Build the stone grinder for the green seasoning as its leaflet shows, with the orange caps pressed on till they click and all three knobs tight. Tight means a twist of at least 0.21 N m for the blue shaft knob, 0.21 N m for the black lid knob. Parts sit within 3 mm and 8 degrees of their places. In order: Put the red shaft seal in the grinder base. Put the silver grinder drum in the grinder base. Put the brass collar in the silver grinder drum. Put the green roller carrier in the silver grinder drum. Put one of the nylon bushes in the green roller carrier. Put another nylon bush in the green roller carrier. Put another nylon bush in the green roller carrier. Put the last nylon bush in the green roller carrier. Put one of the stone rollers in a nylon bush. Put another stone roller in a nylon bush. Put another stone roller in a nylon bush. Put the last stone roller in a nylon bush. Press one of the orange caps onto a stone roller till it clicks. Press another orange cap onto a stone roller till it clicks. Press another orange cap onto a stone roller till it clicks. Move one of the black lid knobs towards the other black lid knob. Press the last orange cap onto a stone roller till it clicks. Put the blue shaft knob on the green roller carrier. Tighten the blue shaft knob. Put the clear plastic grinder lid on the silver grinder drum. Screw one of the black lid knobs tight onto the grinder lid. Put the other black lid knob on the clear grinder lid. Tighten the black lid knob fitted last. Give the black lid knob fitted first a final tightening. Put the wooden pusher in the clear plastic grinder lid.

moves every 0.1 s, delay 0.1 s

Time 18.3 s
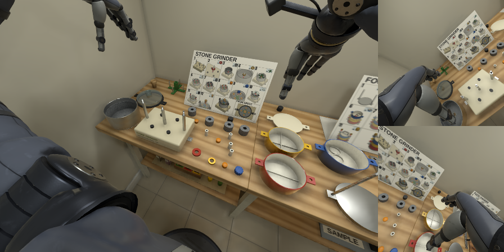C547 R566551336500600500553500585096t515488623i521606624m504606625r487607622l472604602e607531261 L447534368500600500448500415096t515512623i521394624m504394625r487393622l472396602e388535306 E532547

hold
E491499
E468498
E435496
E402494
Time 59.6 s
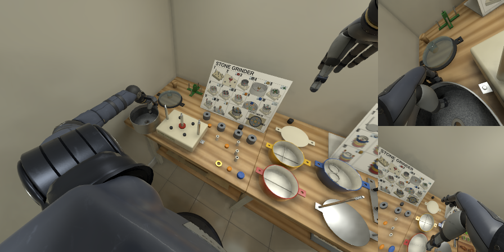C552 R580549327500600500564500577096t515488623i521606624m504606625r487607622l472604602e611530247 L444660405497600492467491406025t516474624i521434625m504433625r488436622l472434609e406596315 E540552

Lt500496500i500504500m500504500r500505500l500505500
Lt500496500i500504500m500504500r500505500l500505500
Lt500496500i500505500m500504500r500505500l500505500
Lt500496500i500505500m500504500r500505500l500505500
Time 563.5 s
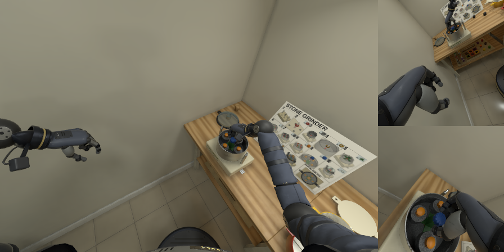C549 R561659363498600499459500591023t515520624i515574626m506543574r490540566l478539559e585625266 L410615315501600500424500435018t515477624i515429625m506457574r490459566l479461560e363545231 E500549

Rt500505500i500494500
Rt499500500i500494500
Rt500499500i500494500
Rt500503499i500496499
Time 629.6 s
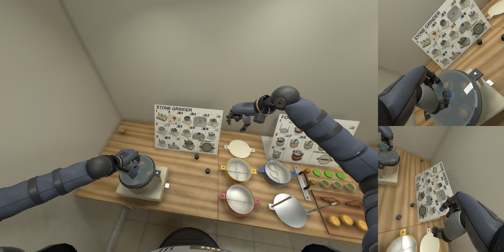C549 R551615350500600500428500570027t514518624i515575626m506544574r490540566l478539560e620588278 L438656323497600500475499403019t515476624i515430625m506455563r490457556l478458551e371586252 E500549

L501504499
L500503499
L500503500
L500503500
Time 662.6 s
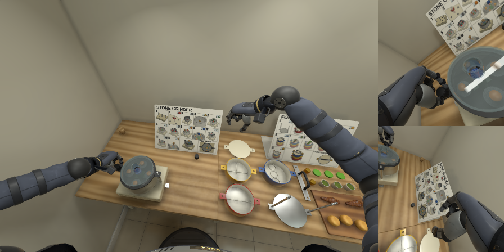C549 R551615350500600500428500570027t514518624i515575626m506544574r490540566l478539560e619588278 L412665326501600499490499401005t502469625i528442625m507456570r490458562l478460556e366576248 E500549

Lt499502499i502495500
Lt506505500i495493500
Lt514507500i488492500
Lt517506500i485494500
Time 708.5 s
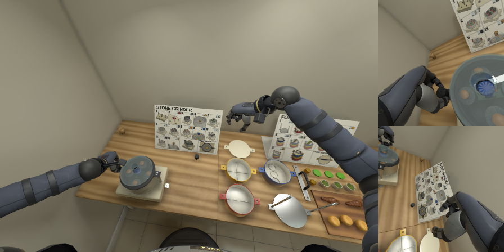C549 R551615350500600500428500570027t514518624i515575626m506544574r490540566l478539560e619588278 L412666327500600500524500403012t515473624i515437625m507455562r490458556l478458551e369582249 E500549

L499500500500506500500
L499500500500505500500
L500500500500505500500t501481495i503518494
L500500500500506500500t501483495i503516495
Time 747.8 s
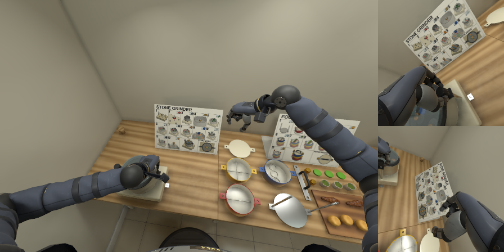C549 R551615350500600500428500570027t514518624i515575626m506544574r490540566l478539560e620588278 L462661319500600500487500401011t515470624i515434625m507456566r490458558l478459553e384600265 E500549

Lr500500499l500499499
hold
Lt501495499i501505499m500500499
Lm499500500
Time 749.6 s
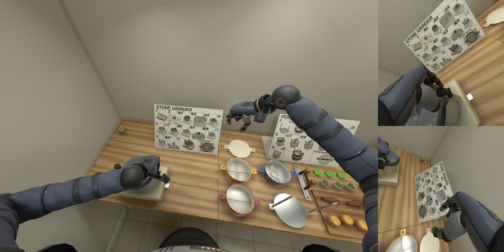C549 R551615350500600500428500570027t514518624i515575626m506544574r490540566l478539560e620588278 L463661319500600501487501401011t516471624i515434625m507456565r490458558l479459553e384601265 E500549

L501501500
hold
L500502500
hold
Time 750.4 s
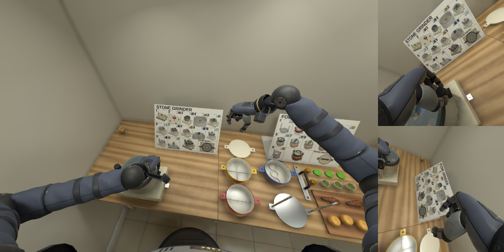C549 R551615350500600500428500570027t514518624i515575626m506544574r490540566l478539560e620588278 L463661319500600501487501401011t515470624i515434625m507456566r490458558l479459553e385601265 E500549

Lt501493499r499500499
hold
Lt500495499i500505499
Lt500494498i500506498
Lt501492498i501507498
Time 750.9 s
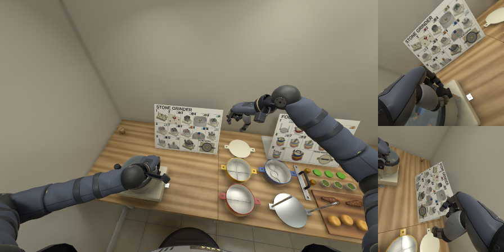C549 R551615350500600500428500570027t514518624i515575626m506544574r490540566l478539560e620588278 L463661319500600501487501401011t515470625i515434625m507456565r490458558l479459553e385601265 E500549

L500500500t501495499i501505499l500499499
L500499499
Lm500500501r500500501l500500501
L500498500
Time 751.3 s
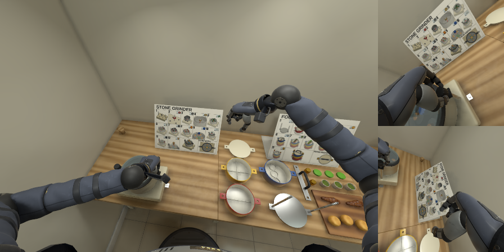C549 R551615350500600500428500570027t514518624i515575626m506544574r490540566l478539560e620588278 L463661318500600500487500401011t516471624i515434625m507456565r490458557l478459552e385601265 E500549

L499498501t500495499
hold
L500500500
L500501500
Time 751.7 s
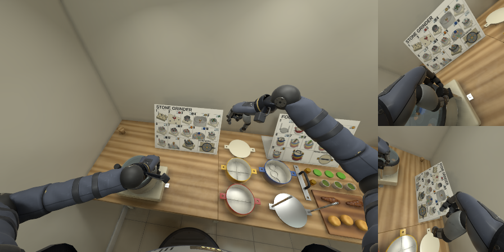C549 R551615350500600500428500570027t514518624i515575626m506544574r490540566l478539560e620588278 L463660319500600500487500401011t516471625i515434625m507456566r490458559l478459553e384601265 E500549

hold
L500501500
L500501499
L500501499
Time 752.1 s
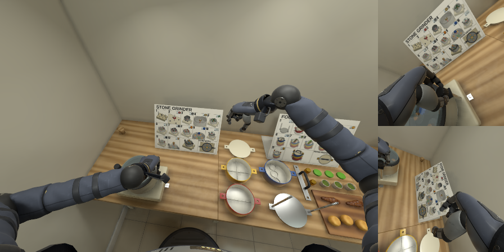C549 R551615350500600500428500570027t514518624i515575626m506544574r490540566l478539560e620588278 L463661319500600501487500401011t516471625i515434625m507456566r490458559l478459553e384601265 E500549

L500501500
L500502500
hold
L500501499t500494498i500506498
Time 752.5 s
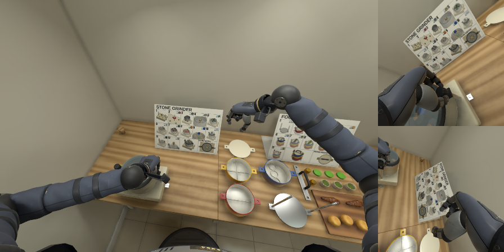C549 R551615350500600500428500570027t514518624i515575626m506544574r490540566l478539560e620588278 L463661319500600501487501401011t516470624i515434625m507456566r490458559l478459553e384601265 E500549

L501499500t501492498i501508498m500500499r500500499l501500499
L500499501r500500498
L499500501t500495499i501505499r500500499
L499501501
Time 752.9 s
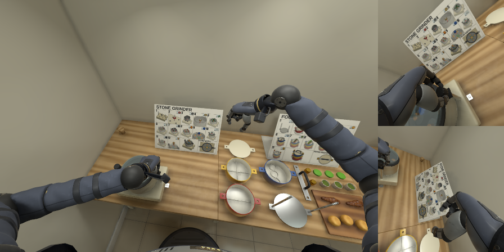C549 R551615350500600500428500570027t514518624i515575626m506544574r490540566l478539560e620588278 L463661319500600500487500401010t516470624i515434625m507456565r490458557l479459552e385601265 E500549

L500501500m500500501r500500501
L500502500l500500501
L500502500
L502500500t501494499i501506499
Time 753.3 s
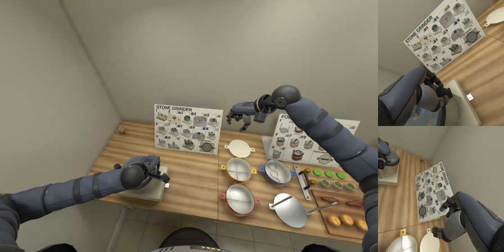C549 R551615350500600500428500570027t514518624i515575626m506544574r490540566l478539560e620588278 L463661319500600501487501401010t515470624i515434625m507456566r490458558l478459553e384601265 E500549

L501499499t501492498i501507498m500500499r500500499l500500499
hold
L499501500t500495499i500505499
Ll501500500
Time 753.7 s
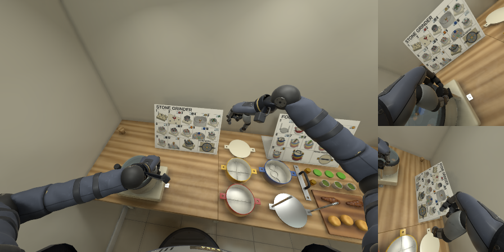C549 R551615350500600500428500570027t514518624i515575626m506544574r490540566l478539560e620588278 L463661319500600500487500401010t516470624i515434625m507456565r490458558l478459552e385601265 E500549

L500501500m500500501r500500501l501500501
L500502500
hold
L500501500
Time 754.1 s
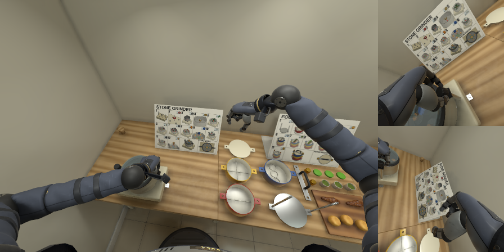C549 R551615350500600500428500570027t514518624i515575626m506544574r490540566l478539560e620588278 L463662319500600500487500401010t516470624i515433625m507456565r490458558l479459553e385601265 E500549

L500501500
hold
L500501499
L500501500
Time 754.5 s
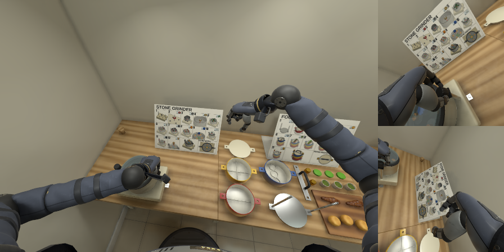C549 R551615350500600500428500570027t514518624i515575626m506544574r490540566l478539560e620588278 L463662319500600500487500401010t516470624i515433625m507456566r490458559l479459553e385601265 E500549

L500502500
hold
L500501500
L499501500
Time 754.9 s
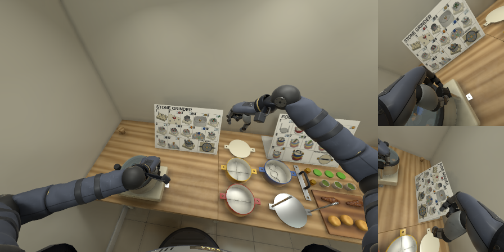C549 R551615350500600500428500570027t514518624i515575626m506544574r490540566l478539560e620588278 L463663319500600500487500401010t516470624i515433625m507456566r490458559l479459553e385602265 E500549

L499501500
L499501500
L500502500
hold
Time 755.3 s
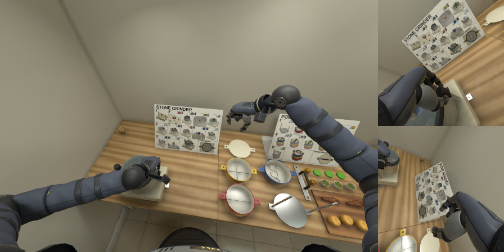C549 R551615350500600500428500570027t514518624i515575626m506544574r490540566l478539560e619588278 L463663319500600501487501401010t516470624i515433625m507456566r490458559l479459553e385602265 E500549

L499502500
L499502500
Lt499495499i501506499
L499502500t499494498i501508498
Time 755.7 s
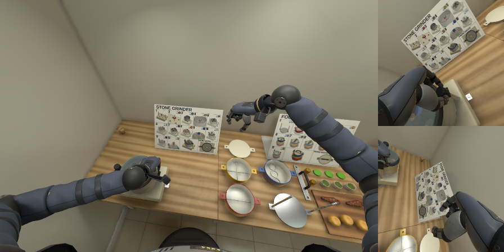C549 R551615350500600500428500570027t514518624i515575626m506544574r490540566l478539560e619588278 L463664319500600500487500401010t516470624i515433625m507456566r490458559l479459553e385602264 E500549

L499502500t499493498i502509498m500500499r500500499l500500499
Lt499491498i502510498m500499498r500499498l500499499
L499502500t499490497i502511497l500499498
L500502500t499489497i501512497
L500501500m500500499r500500499
hold
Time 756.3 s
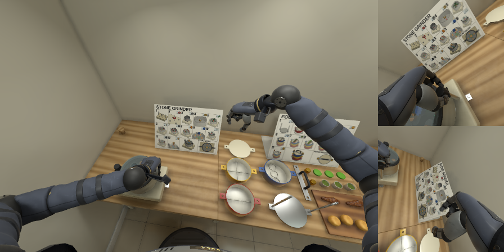C549 R551615350500600500428500570027t514518624i515575626m506544574r490540566l478539560e619588278 L463664319500600501487501401010t516470624i516434625m507455564r490457557l478458551e385603265 E500549

hold
L500500500
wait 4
Lt501487497i502513497
Lt501497499i501503499m500500501r500500501l500500501
Lt500505500i500495500m500500502r500501502l500501502
Lm500500503r500501503
Lt500503500i499497500m500500503l501501502
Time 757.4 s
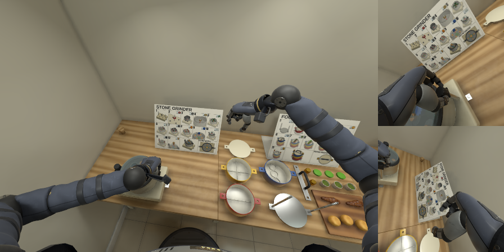C549 R551615350500600500428500570027t514518624i515575626m506544574r490540566l478539560e620588278 L463664319500600501487500401014t516472624i516432625m507455564r490458558l478459552e386603265 E500549

L500500500t501501500r500500502
Lt502500500m500500502l501500502
Lt502498500i500502500r500500501
Lt501493499i501507499m500500502r500500501l500500501
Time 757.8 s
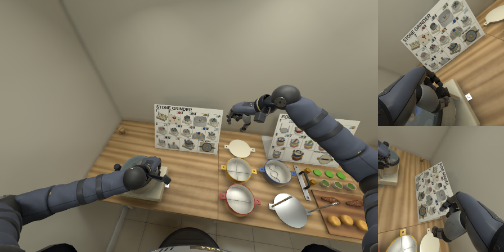C549 R551615350500600500428500570027t514518624i515575626m506544574r490540566l478539560e620588278 L463664319500600500487500401016t517474624i515430625m507455567r490458560l479460555e386603265 E500549

Lt500487498i502513498
Lt500485497i502515497r500500501
Lt497487497
Lt496487496i502513496l500500501
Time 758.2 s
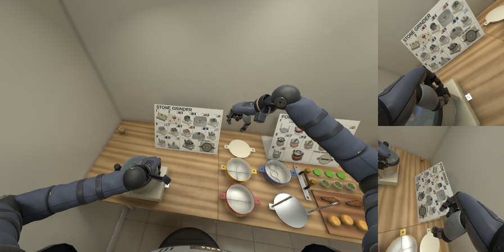C549 R551615350500600500428500570027t514518624i515575626m506544574r490540566l478539560e620588278 L463664319500600500487500401009t517469624i516434625m507455569r490458561l478460555e386603265 E500549

Lt495487496i503514496
Lt496486496i504514496m500500501
Lt497485496i505514496r500500501
Lt497483497i504515496
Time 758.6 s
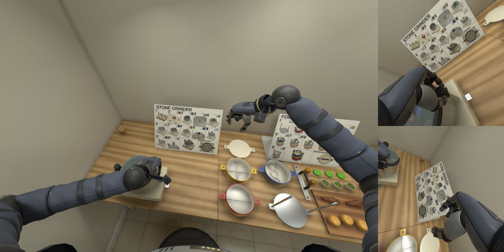C549 R551615350500600500428500570027t514518624i515575626m506544574r490540566l478539560e619588278 L463664319500600500487500401009t512469624i519436625m507455569r490458562l478460556e385603265 E500549

Lt499482497i503514496
Lt501482497i501513496
Li499513496
Lt494496499i504498501
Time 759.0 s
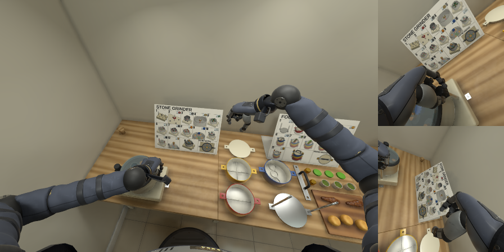C549 R551614350500600500428500570027t514518624i515575626m506544574r490540566l478539560e619588278 L463664319500600500487500401004t506467625i527442624m507455570r490458562l478460556e386603265 E500549

Lt493499499i505495501
Lt494500499i504494501
Lt501503499i498493500
Lt510506500i490492500
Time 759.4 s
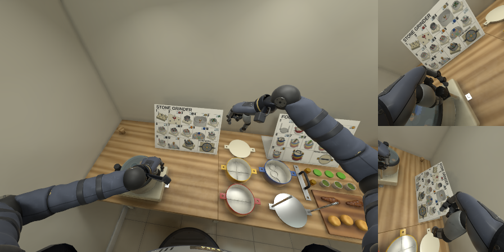C549 R551615350500600500428500570027t514518624i515575626m506544574r490540566l478539560e620588278 L463664319500600500487500401007t499468624i531437625m507455570r490458562l478460556e386603264 E500549

Lt516506500i485493500
Lt515502500i488497500
Lt509496499i494503499
Lt503489498i499511498
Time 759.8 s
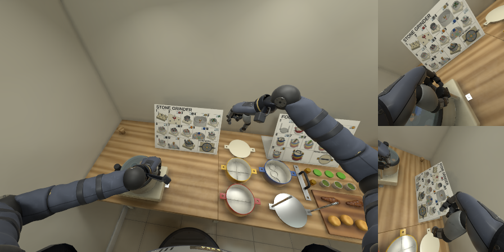C549 R551615350500600500428500570027t514518624i515575626m506544574r490540566l478539560e620588278 L463664319500600501487501401016t516473624i516430625m507455570r490458562l478460556e386603265 E500549

Lt501485497i502515497
Lt497487497i502514497
hold
Lt496487496i503514496
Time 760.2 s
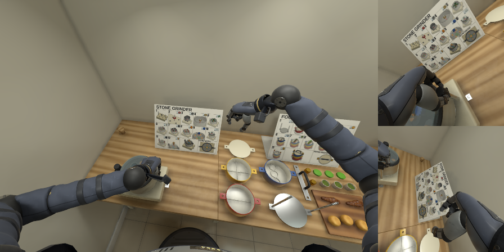C549 R551615350500600500428500570027t514518624i515575626m506544574r490540566l478539560e620588278 L463664319500600501487501401010t516469624i516434625m507455570r490458562l478460556e386603265 E500549

Lt496486496i504514496
Lt496485496i505514496
Lt495484496i504515496
Lt496483497i503515496
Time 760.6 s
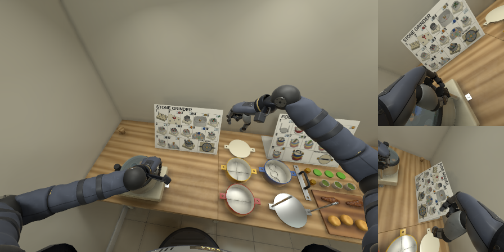C549 R551615350500600500428500570027t514518624i515575626m506544574r490540566l478539560e619588278 L463664319500600500487500401008t513469624i521436625m507455570r490458562l478460556e386603265 E500549

Lt497483497i502513496
Lt498482497i500512497
Lt492496499i504499501
Lt491499499i506493502
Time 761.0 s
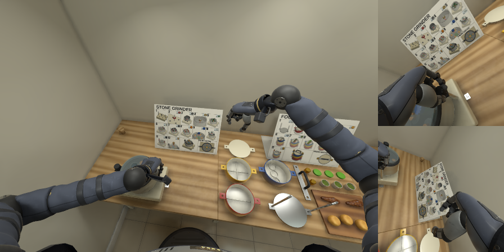C549 R551614350500600500428500570027t514518624i515575626m506544574r490540566l478539560e619588278 L464664318500600500487500401001t508466626i526445624m507455570r490458562l478460556e385603265 E500549

Lt490500498i506492501
Lt496501498i501493500
Lt506505499i493492500
Lt514506500i487492500
